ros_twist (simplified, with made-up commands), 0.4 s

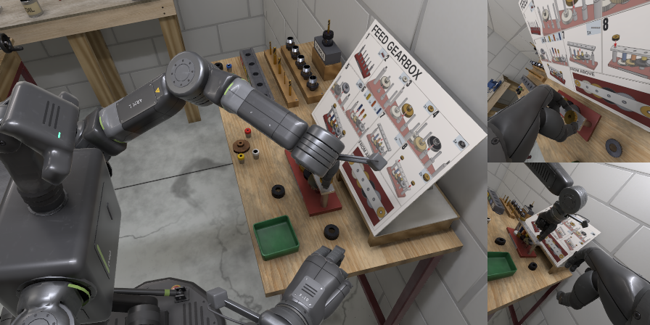R 518 -190 166, 37 34 -86, 64 58 50, 51, tips 15 14 124, 23 79 126, 6 79 125, -10 40 66, -21 39 59. L 603 55 123, 0 0 -100, -43 -90 0, 12, tips 15 -28 124, 15 -65 125, 6 -45 63, -10 -43 56, -22 -42 51. Base. Camera 404 -448 782, 2 67 -74, 98 -14 -10

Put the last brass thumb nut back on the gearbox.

right_twist: {linear: {x: 0.000, y: 0.000, z: 0.000}, angular: {x: 0.00, y: 0.00, z: 0.00}}
right_gripper: {position: 0.051}
right_thumb: {thumb_x: 0.000, thumb_y: 0.000, thumb_z: 0.000}
right_index: {index_x: 0.000, index_y: 0.000, index_z: 0.000}
right_middle: {middle_x: 0.000, middle_y: 0.000, middle_z: 0.000}
right_ring: {ring_x: 0.000, ring_y: 0.000, ring_z: 0.000}
right_little: {little_x: 0.000, little_y: 0.000, little_z: 0.000}
left_twist: {linear: {x: -0.001, y: -0.001, z: -0.009}, angular: {x: 0.00, y: 0.00, z: 0.00}}
left_gripper: {position: 0.000}
left_thumb: {thumb_x: 0.000, thumb_y: 0.000, thumb_z: 0.000}
left_index: {index_x: 0.000, index_y: 0.000, index_z: 0.000}
left_middle: {middle_x: 0.000, middle_y: 0.000, middle_z: 0.000}
left_ring: {ring_x: 0.000, ring_y: 0.000, ring_z: 0.000}
left_little: {little_x: 0.000, little_y: 0.000, little_z: 0.000}
cmd_vel: {linear: {x: 0.000, y: 0.000}, angular: {z: 0.000}}
